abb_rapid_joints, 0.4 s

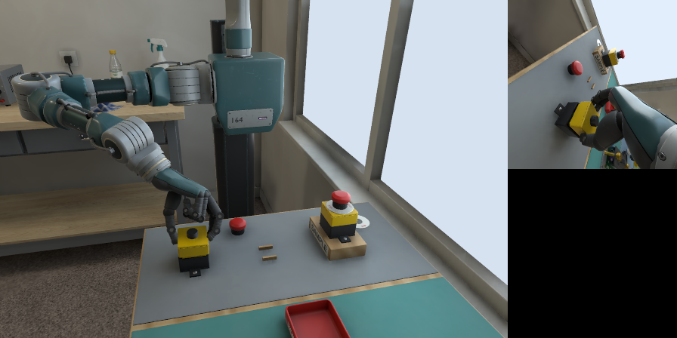R joints 100 76 -107 123 100 -39 -59, 476 -178 64, 48 -1 -88, 2 100 -1, 52, tips 15 12 124, 24 79 125, 6 79 125, -10 42 56, -22 42 51. Torso joints 575. Base. Camera 1019 -175 465, -88 19 -44, 22 98 0
MoveAbsJ [99.8,76.3,-106.6,122.6,99.7,-38.8,-59.1], vmax, fine, tool0;
g_MoveTo 51.8;
Set_thumb [15.0,12.5,124.4];
Set_index [24.2,79.2,125.1];
Set_middle [6.2,79.4,125.0];
Set_ring [-10.3,42.0,56.3];
Set_little [-22.1,42.0,50.7];
Set_torso [575.1];
Set_base [0.0,0.0,0.0];

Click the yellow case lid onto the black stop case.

MoveAbsJ [99.0,75.9,-106.9,122.2,99.3,-38.0,-59.4], vmax, fine, tool0;
g_MoveTo 36.7;
Set_thumb [17.3,45.8,117.2];
Set_index [22.7,63.1,122.4];
Set_middle [5.4,63.2,121.0];
Set_ring [-10.3,43.0,55.3];
Set_little [-21.8,42.0,50.5];
Set_base [-0.1,0.0,0.0];
